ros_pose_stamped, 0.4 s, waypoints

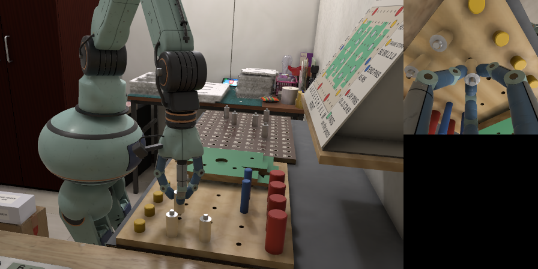R 341 -406 953, 0 -1 -100, -31 95 -1, 15, tips 0 -14 146, 15 9 146, -13 8 146. Base. Camera 500 -1054 1311, -17 93 -32, 98 19 3
pose: {position: {x: 0.3406, y: -0.4055, z: 0.9532}, orientation: {x: -0.156, y: 0.988, z: -0.003, w: 0.001}}
gripper: {position: 0.0151}
thumb: {thumb_x: 0.0000, thumb_y: -0.0141, thumb_z: 0.1458}
index: {index_x: 0.0149, index_y: 0.0087, index_z: 0.1458}
middle: {middle_x: -0.0130, middle_y: 0.0078, middle_z: 0.1456}
base: {forward: 0.0000, left: 0.0000, turn_left: 0.000}

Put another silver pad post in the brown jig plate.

pose: {position: {x: 0.3403, y: -0.3576, z: 0.9860}, orientation: {x: -0.156, y: 0.988, z: -0.003, w: 0.001}}
gripper: {position: 0.0222}
thumb: {thumb_x: 0.0000, thumb_y: 0.0124, thumb_z: 0.1283}
index: {index_x: -0.0187, index_y: -0.0108, index_z: 0.1183}
middle: {middle_x: 0.0200, middle_y: -0.0112, middle_z: 0.1186}
base: {forward: -0.0001, left: 0.0001, turn_left: 0.000}
